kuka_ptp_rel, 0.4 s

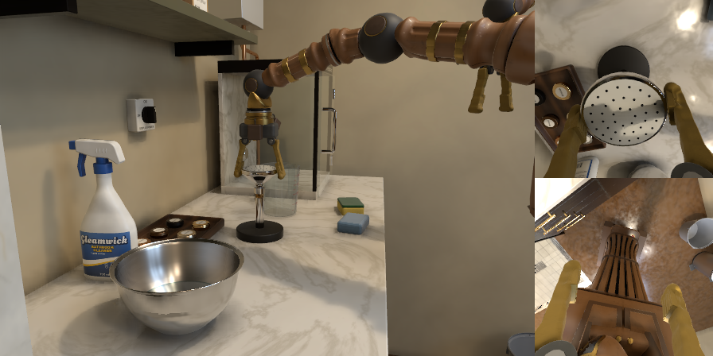R joints 135 6 75 111 130 69 -89, 297 39 319, 0 0 -100, 0 -100 0, 100. L joints 106 14 -31 40 29 -69 104, 598 470 161, 0 0 -100, -68 -73 0, 94. Torso joints 531. Camera -249 924 349, 85 -48 -21, -49 -87 0

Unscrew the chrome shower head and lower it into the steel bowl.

R: PTP_REL {A1 0.02, A2 0.12, A3 -0.02, A4 0.15, A5 -0.03, A6 -0.06, A7 0.03}
L: PTP_REL {A1 0.32, A2 -1.19, A3 -3.40, A4 1.00, A5 3.67, A6 -0.72, A7 34.81}
L: GRIP(80.0)
